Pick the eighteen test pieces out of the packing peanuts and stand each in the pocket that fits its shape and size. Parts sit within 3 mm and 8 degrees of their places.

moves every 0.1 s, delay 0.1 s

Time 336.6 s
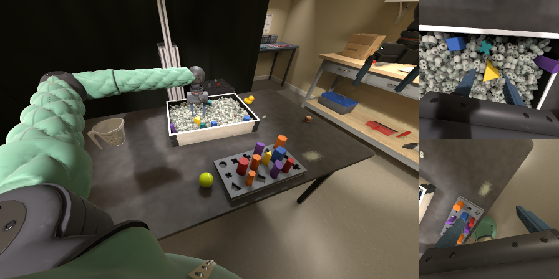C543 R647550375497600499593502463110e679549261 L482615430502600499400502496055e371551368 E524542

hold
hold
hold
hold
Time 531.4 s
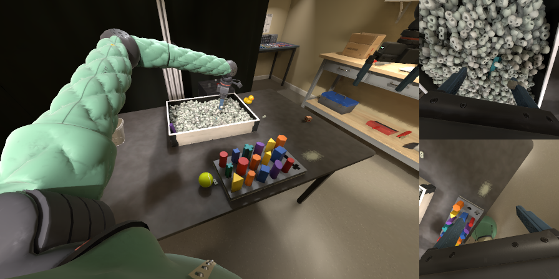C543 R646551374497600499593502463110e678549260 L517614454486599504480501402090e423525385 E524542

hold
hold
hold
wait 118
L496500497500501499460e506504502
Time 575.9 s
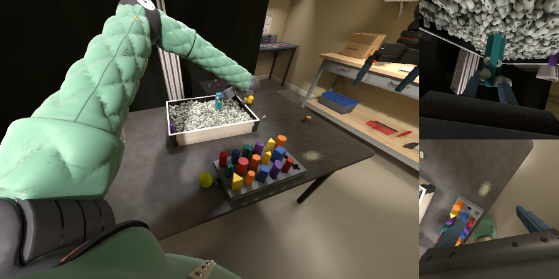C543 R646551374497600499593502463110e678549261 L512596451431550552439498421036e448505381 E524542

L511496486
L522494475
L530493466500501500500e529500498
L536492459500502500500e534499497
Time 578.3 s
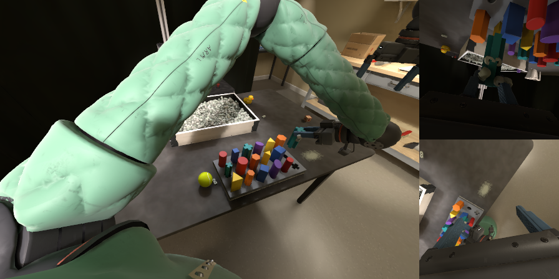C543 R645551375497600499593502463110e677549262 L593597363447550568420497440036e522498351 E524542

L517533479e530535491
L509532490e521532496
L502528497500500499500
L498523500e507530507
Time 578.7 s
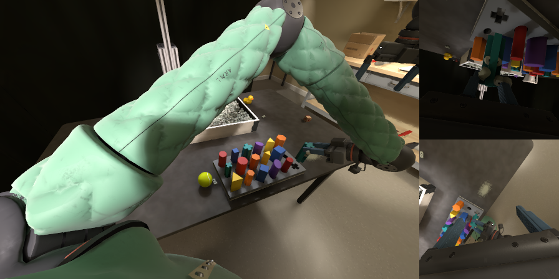C543 R645551375497600499593503463110e677549262 L601609353447550569420497440036e533509347 E524542

L498517500e505528508
L498510499
hold
hold
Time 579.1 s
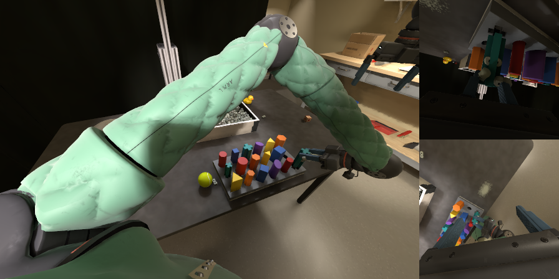C543 R645551375497600499593502463110e677549262 L601618353447550569420497440036e534516349 E524542

hold
hold
hold
hold
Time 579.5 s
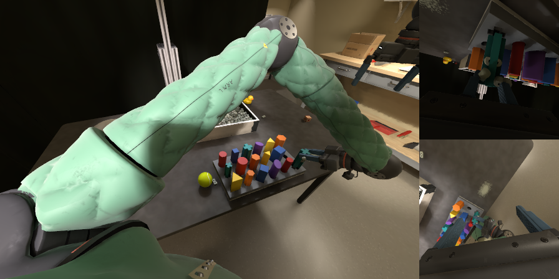C543 R645551375497600499593502463110e677549262 L601618353447550569420497440036e534516349 E524542

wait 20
L499499500
L499500501499499500500
L499502502
L499503501
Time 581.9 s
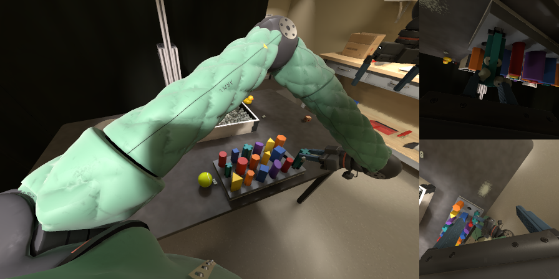C543 R645551375497600499593502463110e677549262 L601618354447550568420497440036e534517349 E524542

L499504500
L499504499
L498504499
L498504499
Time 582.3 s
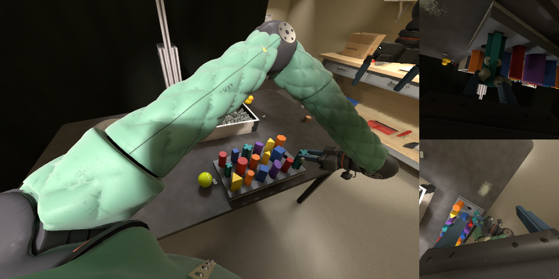C543 R645551375497600499593502463110e677549262 L601620354447551568420496440036e534518349 E524542

L499504499
L500504499
L499504499
L499504499
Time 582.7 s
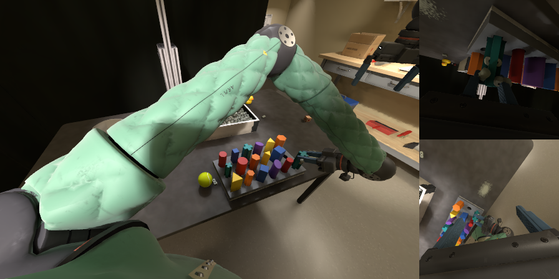C543 R645551375497600499593502463110e677549262 L601622354446550568420496440036e535520350 E524542

L499503499
L499503499
L499503499
L499504499
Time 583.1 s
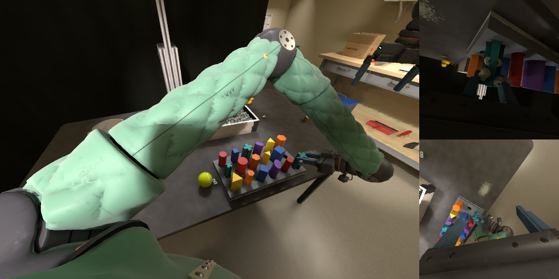C543 R645551375497600499593502463110e677549262 L601625354446550568420496440036e535522350 E524542

L498503499
hold
L498501499500500499514
L499501499500500500508
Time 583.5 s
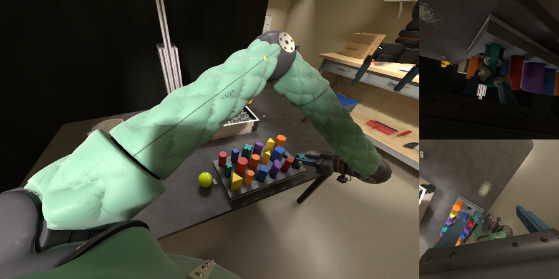C543 R645551375497600499593502463110e677549262 L601626354447550568420497440036e536523350 E524542

L499501500499500500500
hold
hold
hold
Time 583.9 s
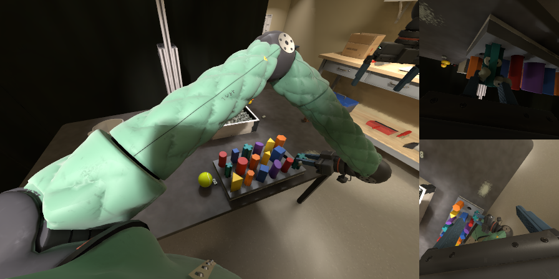C543 R645551375497600499593502463110e677549262 L602626354446550568420497439036e536523350 E524542

hold
hold
hold
hold
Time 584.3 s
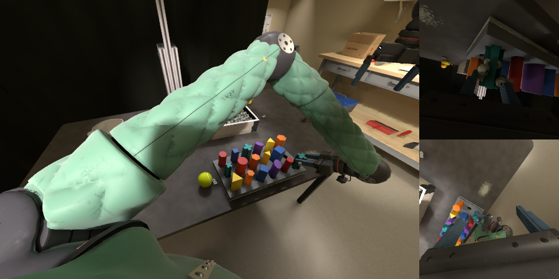C543 R645551375497600499593502463110e677549262 L601627354447551568420497440044e535523350 E524542

hold
hold
hold
hold
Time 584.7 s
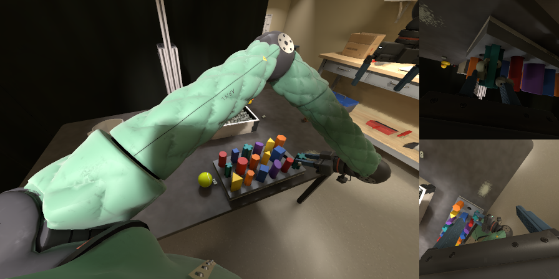C543 R645551375497600499593502463110e677549262 L601627354447551568420497440044e536523350 E524542

hold
hold
hold
hold
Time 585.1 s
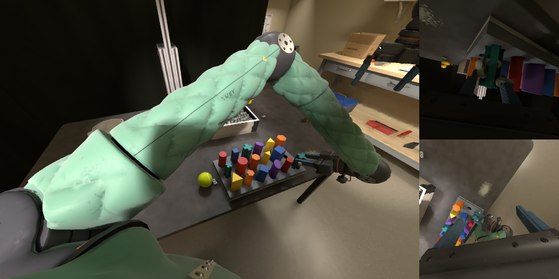C543 R645551375497600499593502463110e677549262 L601627354447551568420497440044e536523350 E524542

hold
hold
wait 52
L499490499e503498496
L498479499
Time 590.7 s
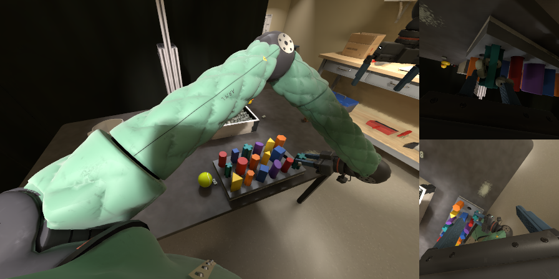C543 R645551375497600499593502463110e677549262 L601627354447551568420497440044e536523350 E524542

L495463501
L488454504500500500490
L472459510499500499500e474473512
L457473516497501499500e464477520
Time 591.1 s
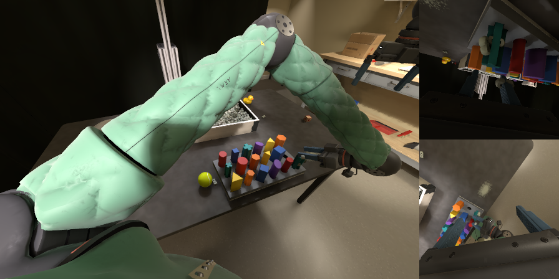C543 R645551375497600499593503463110e677549262 L599614355447551568420497440044e531513351 E524542

L448488520495501499500e457485526
L444496521493502499500e452490529
L445500520491503499500
L447499519489504499500
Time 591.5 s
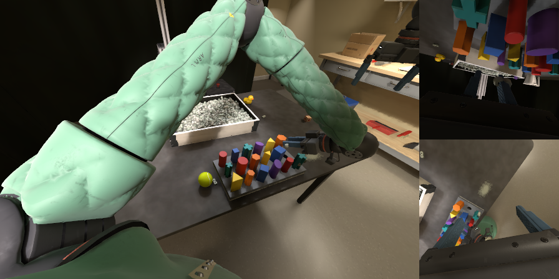C543 R645550375497600499593502463110e677549262 L580607363449556565419494442034e512503361 E524542

L447500518488504498500e441499528
L446500518486505497500e434499527
L447500518486506497500e431502524
L445500520485506497500e425504522
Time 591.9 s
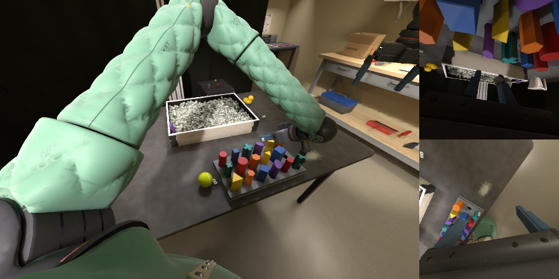C543 R646551375497600499593502463110e677549262 L559608371455568558415487449034e485499372 E524542

L444501520486506496500e422507518
L445500520486507496500e420508513
L446501518486507496500e422511508
L445501518486508496500
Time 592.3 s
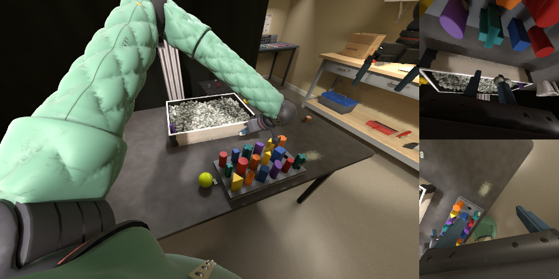C543 R646551375497600499593502463110e678549261 L537609379464581547410482461034e452499379 E524542

L446501517487508495500
L446502518487508495500e420520495
L447503518488508495500e424521490
L447504518488508494500e426524486
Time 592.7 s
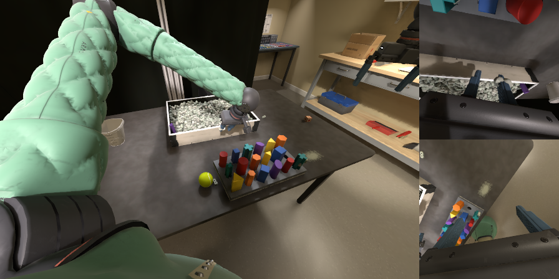C543 R646551375497600499593502463110e678549261 L515610387475591533405482476034e417505378 E524542

L449504517488508494500e429527483
L448504517488509493500e433529479
L448504516488509493500e438529476
L448503516489509493500e442531474
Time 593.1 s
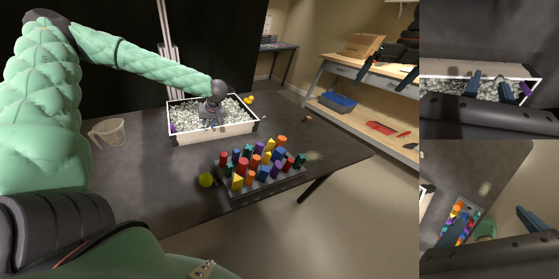C543 R647551375497600499593502463110e679549261 L494612395486597519401488490034e385515370 E524542

L450502517491508494500e447541475
L447502519492507495500e447551473
L446503518493505496500e456543473
L446503519495504496500e465527473
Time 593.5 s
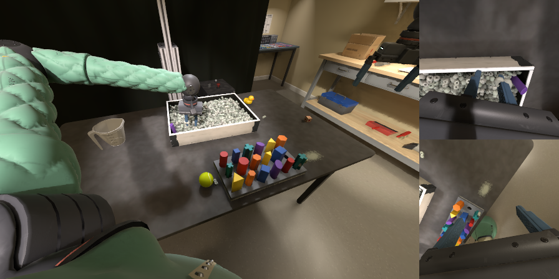C543 R647550375497600499593502463110e679549261 L473614403497600506400497503034e359531357 E524542

L449501519497503497500
L451500518498502499500
L463499513
L476499509
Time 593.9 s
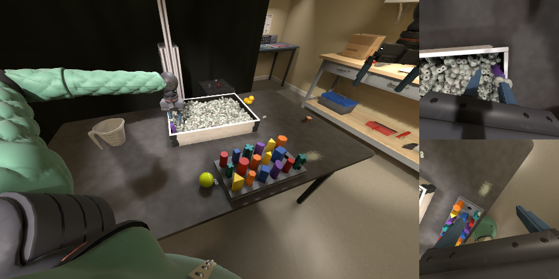C543 R647551375497600499593502463110e679550261 L451616411502600500400502508034e344542344 E524542

L488499504
hold
hold
hold
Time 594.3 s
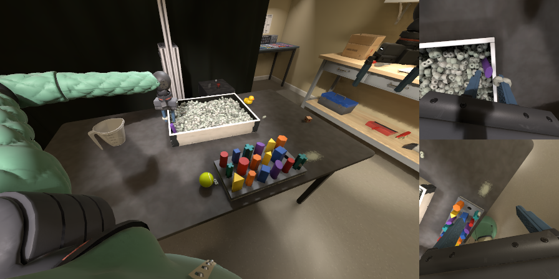C543 R647551375497600499593502463110e679550261 L444616414501600500400501508034e341544341 E524542

hold
hold
L502498499
hold
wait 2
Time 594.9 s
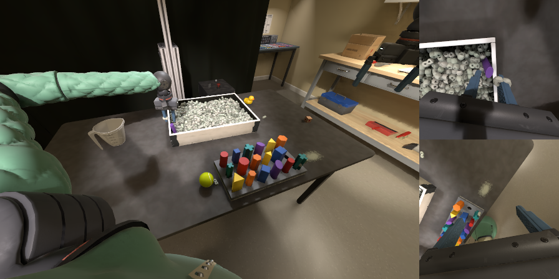C543 R647551375497600499593502463110e679550261 L445616414501600500400501508034e342544342 E524542

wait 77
L500500499500500498500
L499503500500499497500
L497506501500498494500
L498507502500497492500
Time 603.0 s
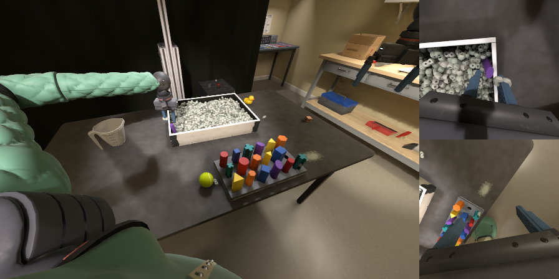C543 R647551375497600499593502463110e679550261 L444617414503600499400503508034e341544341 E524542

L499510501500497492500
L502513500500498493500
L503512499
L503509499
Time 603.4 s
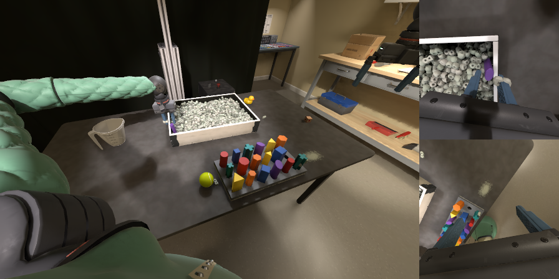C543 R647550375497600499593502463110e679550261 L444622415514599499401514504034e338547338 E524542

L502505499
hold
hold
L500497498500500499475
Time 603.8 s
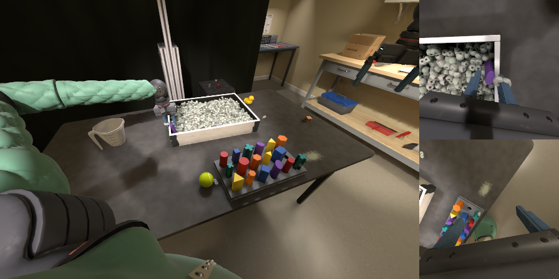C543 R647551375497600499593502463110e679550261 L445625415515599499401515504034e338548338 E524542

Le504496505
L500498499
hold
hold
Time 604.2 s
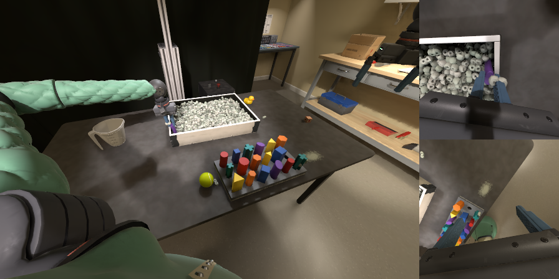C543 R647551375497600499593502463110e679550261 L445625415516599499401516504019e338548338 E524542

hold
hold
hold
hold
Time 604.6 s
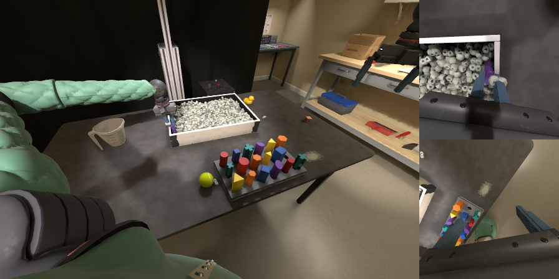C543 R647551375497600499593502463110e679550261 L445625415516599499401516504019e338548338 E524542

hold
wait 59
L500490499e503502504
L500481499
L500471499
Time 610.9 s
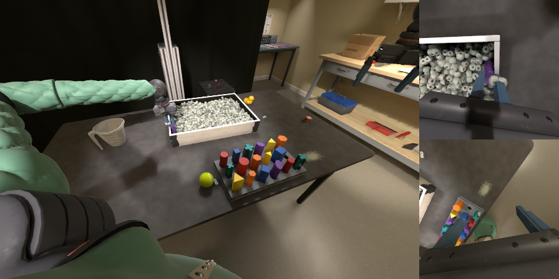C543 R647550375497600499593502463110e679550261 L445624415516599499401516504019e338548338 E524542

L501463499
L502457498
L502453498
L504446498e506486506
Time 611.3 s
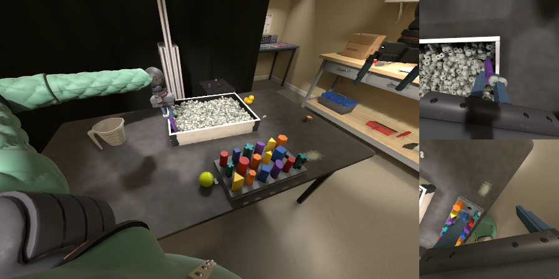C543 R647550375497600499593502463110e679549261 L445610415516599499401516504019e337546336 E524542

L508445497
L524451493500499501500
L540464488
L550480484500498501500e529475530
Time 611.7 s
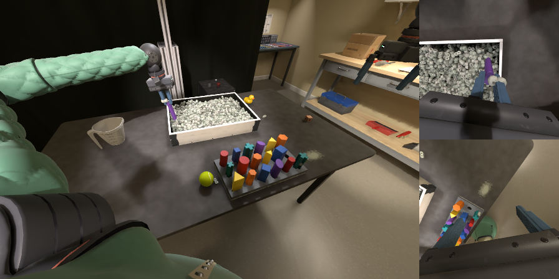C543 R647549375497600499593502463110e679549262 L449588414516599500401516503019e340541338 E524542

L552490483e531477530
L553497482500497501500e534478531
L554500482500497501500e539479533
L556500482499496501500e543478534
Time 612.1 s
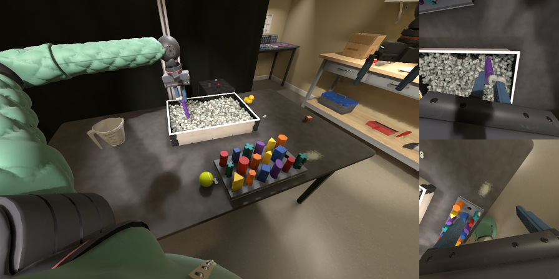C543 R647550375497600499593502463110e679549262 L470583408514599500401514500019e350531349 E524542

L555500482499496501500e545479533
L556500481500496501500e550480533
L554499482500496501500e549482530
L554498482500496501500e553483529
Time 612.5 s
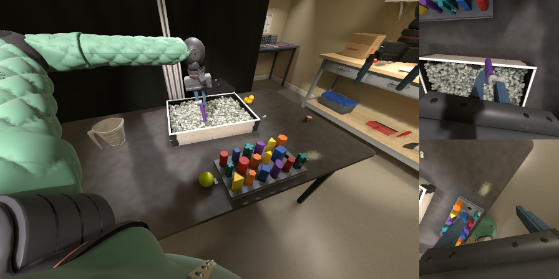C543 R647550375497600499593502463110e679549261 L493584400512599500401512495019e367523361 E524542

L555498482500496501500e557483528
L556497481500496501500e558483526
L555496481500495501500e559484523
L554497482500495501500e560486520
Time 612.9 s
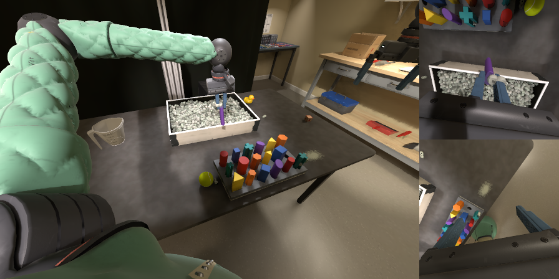C543 R647549375497600499593502463110e679549261 L516584393509600500401509488019e388514371 E524542

L555498483499496501500e563489519
L555498484499496501500e564491517
L555498484500496501500e565491514
L553499483500496501500e563494511
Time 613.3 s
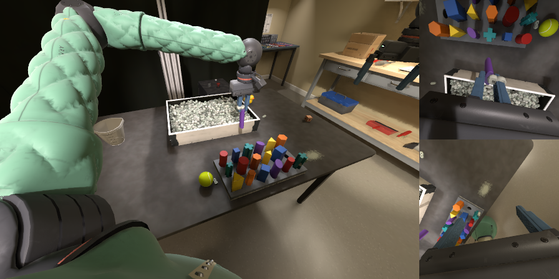C543 R647549375497600499593502463110e678549261 L539584386507600500402507482019e411508378 E524542

L553498483500496501500e564496508
L553498483500496501500e563498506
L553498483500496501500e564499503
L554499483500496501500e565500501
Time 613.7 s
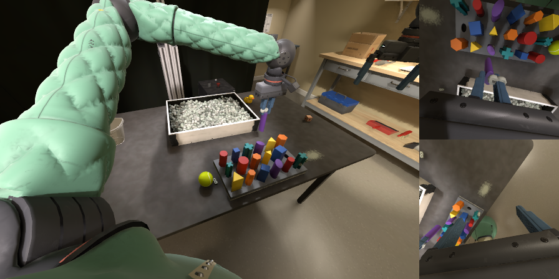C543 R646549375497600499593502463110e678549261 L561583379505600500403504476019e436503380 E524542

L553500483501496501500e564503499
L553503482501497501500e563506497
L548509483500497500500e558510496
L541523486500498500500
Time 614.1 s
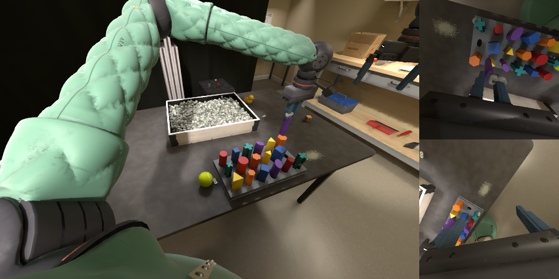C543 R646550375497600499593502463110e678549261 L584584372502600501404502471019e460502379 E524542

L529537492
L516547496500499500500e530532505
L505547500e518530506
L500541500e515526505
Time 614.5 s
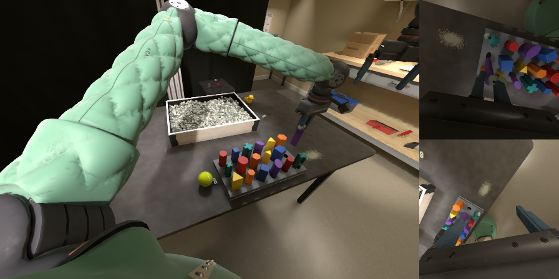C543 R646550375497600499593502463110e677549262 L597598368501600500405501469019e476509379 E524542

L499532499e510524505
L498523499e508520504
L498517499e507517503
L498509499e507513502
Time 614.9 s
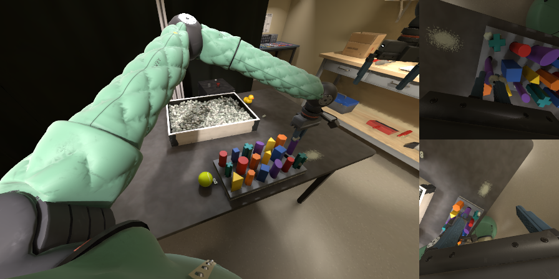C543 R646549375497600499593502463110e677549261 L598613368501600500405501468019e479516380 E524542

Le506509501
hold
hold
hold
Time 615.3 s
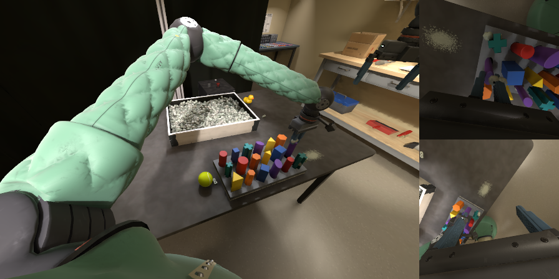C543 R646550375497600499593502463110e677549261 L598616368501600500405501468019e480518381 E524542

L499499500
hold
L497500501
hold
hold
